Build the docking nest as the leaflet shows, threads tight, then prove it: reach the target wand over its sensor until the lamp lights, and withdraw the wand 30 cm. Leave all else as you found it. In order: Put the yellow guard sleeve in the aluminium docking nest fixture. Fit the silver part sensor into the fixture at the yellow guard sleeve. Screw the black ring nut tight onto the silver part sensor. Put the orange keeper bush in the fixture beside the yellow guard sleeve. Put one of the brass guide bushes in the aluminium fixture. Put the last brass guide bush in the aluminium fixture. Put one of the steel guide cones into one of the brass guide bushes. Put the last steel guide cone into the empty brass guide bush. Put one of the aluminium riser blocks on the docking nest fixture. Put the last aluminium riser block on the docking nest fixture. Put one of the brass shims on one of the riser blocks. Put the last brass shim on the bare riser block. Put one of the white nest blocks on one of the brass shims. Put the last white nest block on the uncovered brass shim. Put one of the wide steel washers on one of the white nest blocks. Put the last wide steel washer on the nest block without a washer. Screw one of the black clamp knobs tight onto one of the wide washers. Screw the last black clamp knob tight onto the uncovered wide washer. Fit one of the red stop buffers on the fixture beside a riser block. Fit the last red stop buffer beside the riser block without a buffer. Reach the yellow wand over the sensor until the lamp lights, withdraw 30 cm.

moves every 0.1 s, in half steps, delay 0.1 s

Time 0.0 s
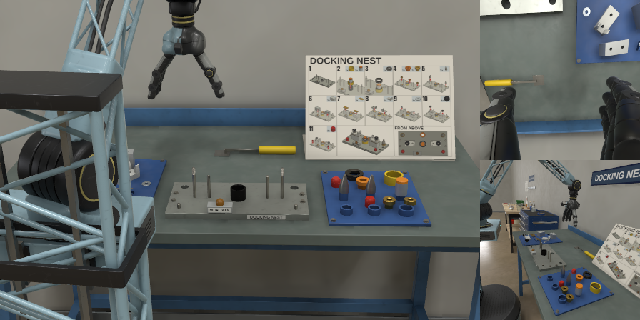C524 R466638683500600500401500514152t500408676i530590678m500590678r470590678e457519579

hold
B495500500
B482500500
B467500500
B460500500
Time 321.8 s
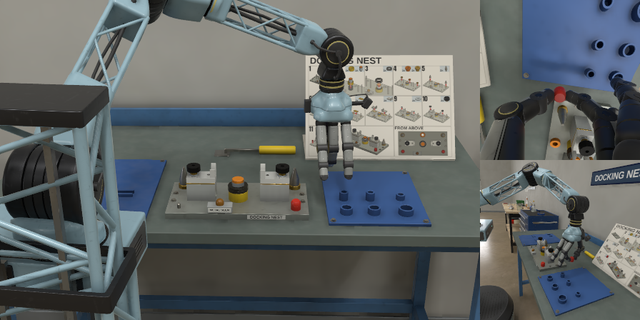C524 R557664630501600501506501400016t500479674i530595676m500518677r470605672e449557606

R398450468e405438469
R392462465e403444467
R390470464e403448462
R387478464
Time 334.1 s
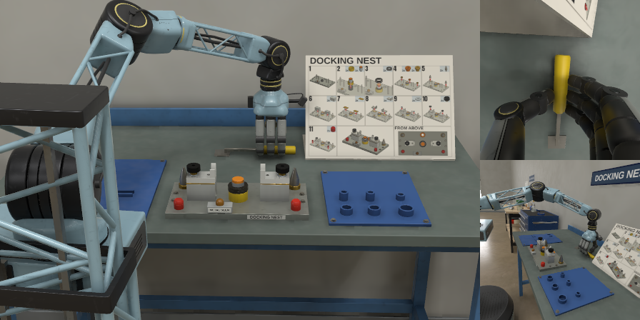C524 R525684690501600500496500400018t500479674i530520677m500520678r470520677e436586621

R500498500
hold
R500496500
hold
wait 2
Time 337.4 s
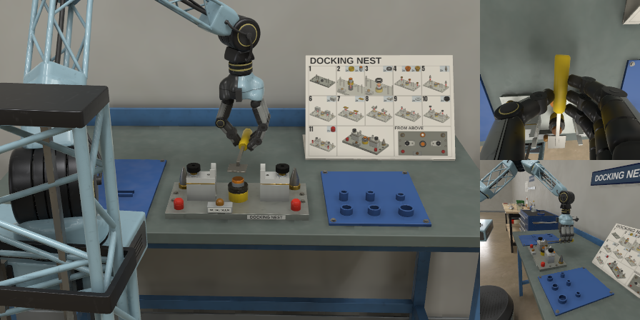C524 R506661647504600501599496488018t500479675i530520678m500520678r470520678e419535591

R501508499
R500508497
R500510497501500499500
R499510499
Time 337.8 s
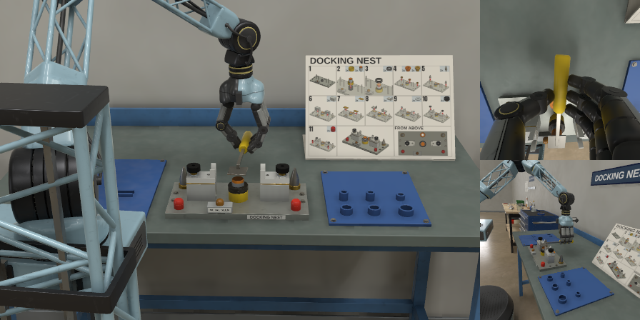C524 R506662647504600501599496488018t500479675i530520678m500520678r470520678e419535591

R500508500
R501508501
R500506500
hold
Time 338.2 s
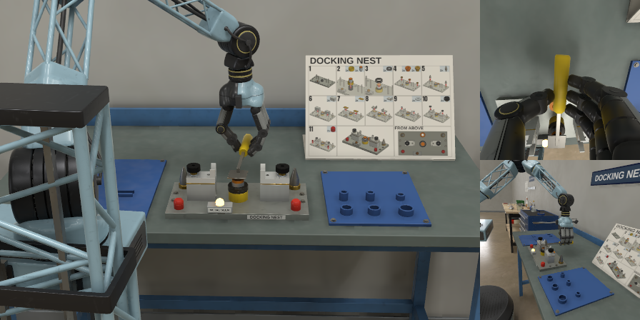C524 R506665647505600501599495488018t500479675i530520678m500520678r470520678e419536592

hold
hold
R500500500
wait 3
R500478500
R503460503499502499500
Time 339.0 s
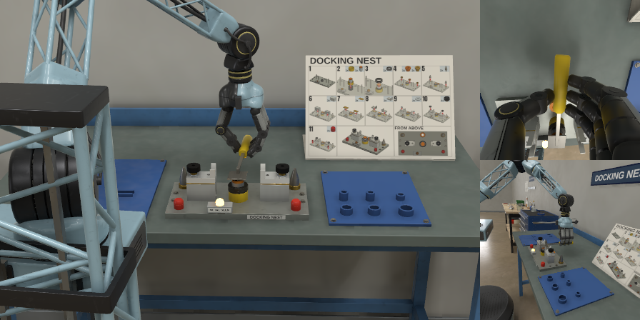C524 R506665647505600501599495488018t500479675i530520678m500520678r470520678e419536592

R508450518500516500500
R515460537500534500500
R524486567500558503500e497556554
R533510586500576503500e506588578
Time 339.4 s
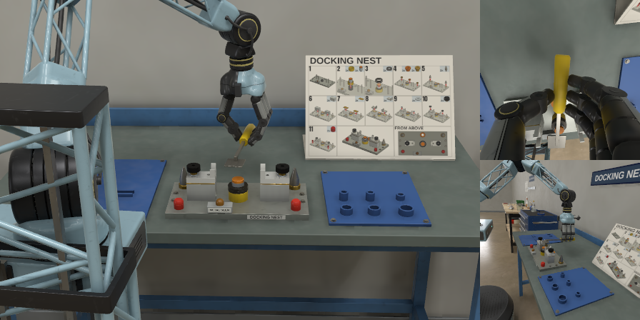C524 R507657650505600501597495477018t500479675i530520678m500520678r470520678e418536592

R538532596501586501500
R540542594501586501500
R536546589501582501500
R536552586501578501500
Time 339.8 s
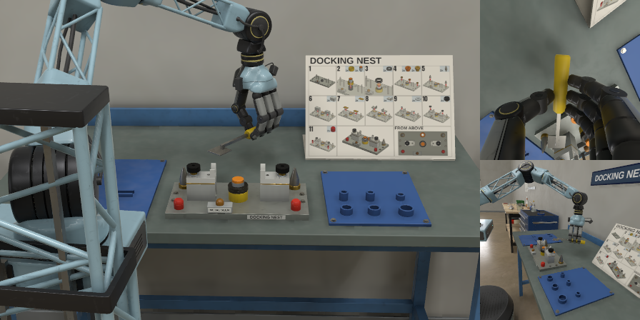C524 R514661668503600498570496429018t500479675i530520678m500520678r470520678e421555607

R533554583503574500500
R533556580501572499500e546602544
R530554572501564499500e547596537
R523552555501552499500
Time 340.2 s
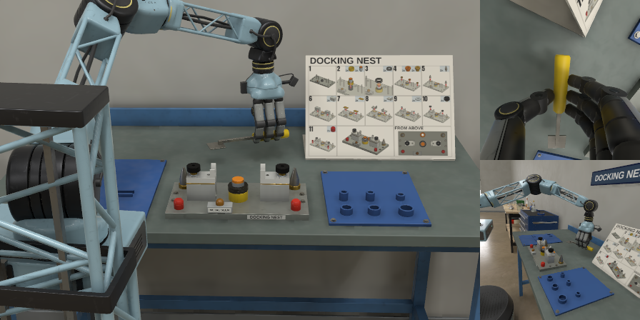C524 R520671685502600496524496403018t500479675i530520678m500520678r470520678e430576618

R516540536503534500500
R510528519503518500500
R505522510503508500500
R501520501
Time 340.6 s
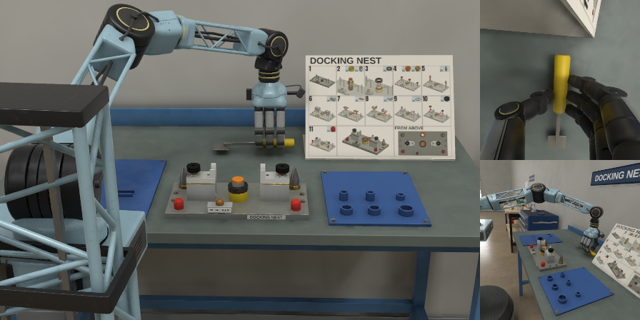C524 R524680694501600496497496400018t500479675i530520678m500520678r470520678e437589622

R500514500
hold
hold
hold
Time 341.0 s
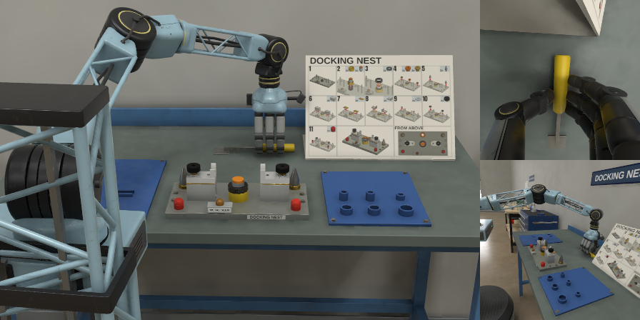C524 R524684694501600496496496400018t500479675i530520678m500520678r470520678e437590622

R501500499t500514495i500491497m500491497r500491497
Rt500501500i500499500m500499500r500499500
Rt500499500i500501500m500501500r500501500
hold
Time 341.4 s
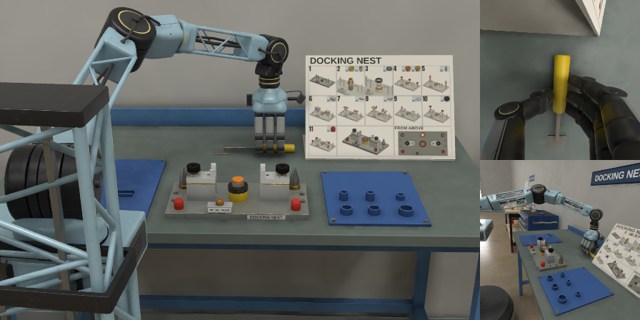C524 R524684694501600496496496400020t500477675i530521678m500521678r470521678e437590623

R500498500t500500499i500501500m500501500r500501500
Ri500501500m500501500r500501500
Rt500496500i500504500m500505500r500505500
Rt500491500i500509500m500509500r500509500
Rt500488500i500510500m500509500r500510500
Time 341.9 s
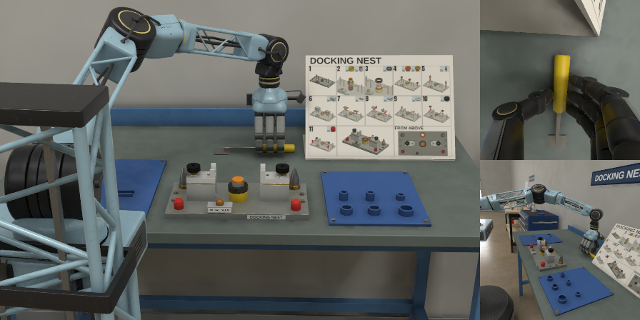C524 R524684694501600496496497400026t500475675i530524678m500524678r470524678e438590622

Rt500492500i500507500m500507500r500507500
hold
Rt500499501
R500492500
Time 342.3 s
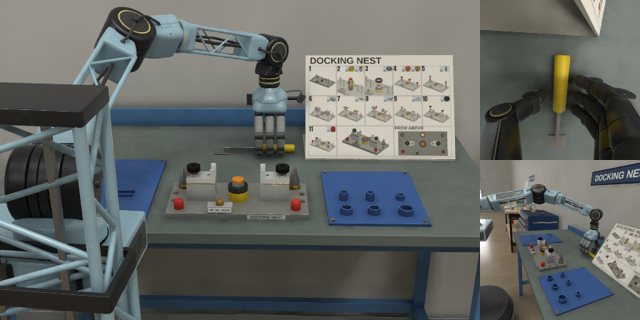C524 R524684694501600496496496400043t500466675i530532678m500532678r470532678e438590622

R500476500
R500458500
R500444500
R500432500t500497500i500503500m500503500r500503500e498472490
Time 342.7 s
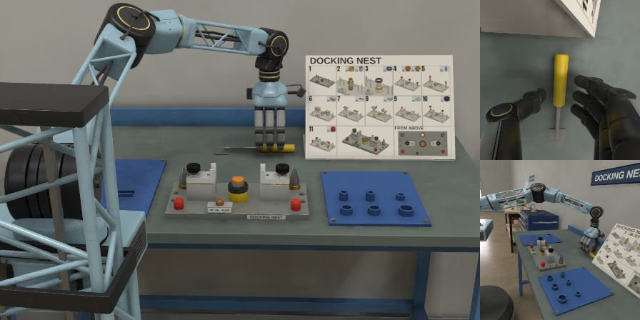C524 R524678694501600497496497400044t500466676i530532678m500533678r470532678e437588622

R499416499t500493500i500507500m500506500r500506500e499466489
R495406490t500490500i500510500m500509500r500509500e492456485
R487404475t500488500i500511500m500511500r500511500e479442481
R478414456t500489500i500510500m500511500r500511500e459434477
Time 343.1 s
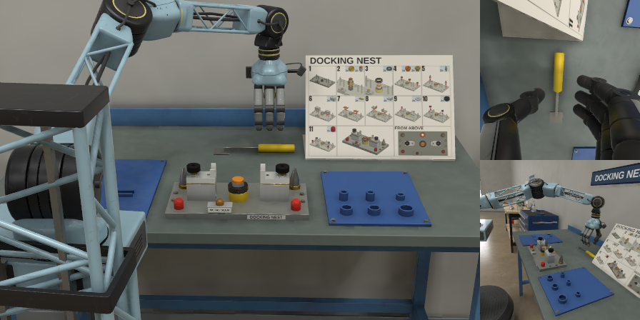C524 R524661693502600497496497400056t500459676i530539678m500539678r470539678e437580619

R468430440e445430472
R468448437m500504500r500504500e445438472
R474464448e456454477
R484478467e472474486
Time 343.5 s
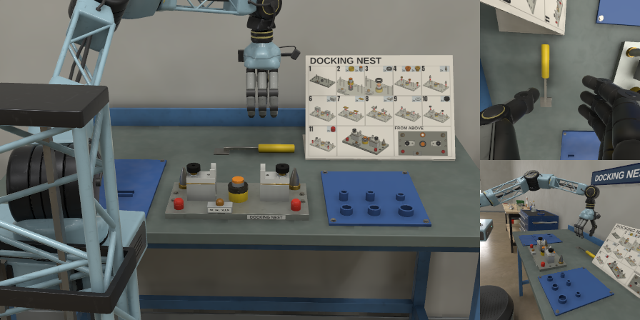C524 R517647680501600498496498400074t500450676i530547678m500548678r470548678e425564613

R492492485e488490495
R498498496e497500500
hold
hold
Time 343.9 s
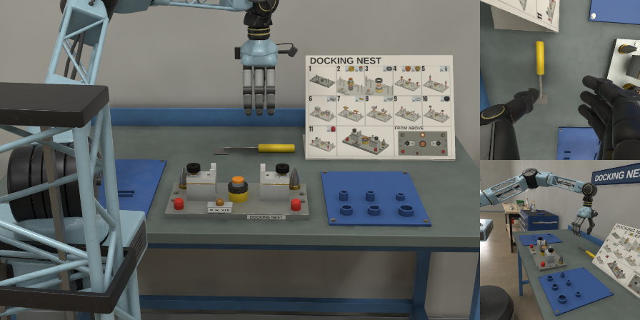C524 R516646678501600497496497400074t500450676i530547678m500548678r470548678e423563612

hold
hold
hold
hold
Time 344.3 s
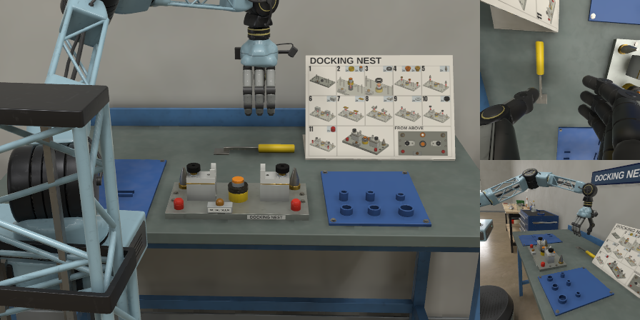C524 R516646678501600496496497400074t500450676i530547678m500548678r470548678e423563612

hold
hold
hold
hold
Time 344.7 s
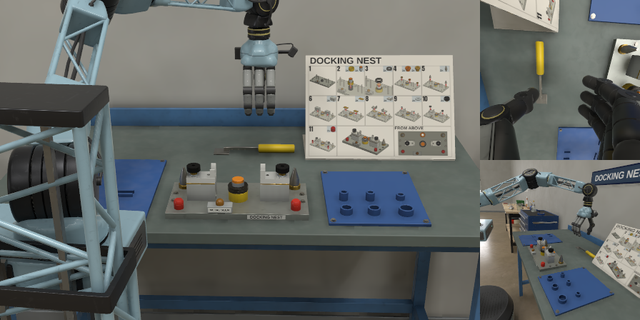C524 R516646678501600496496497400074t500450676i530547678m500548678r470548678e423563612

done
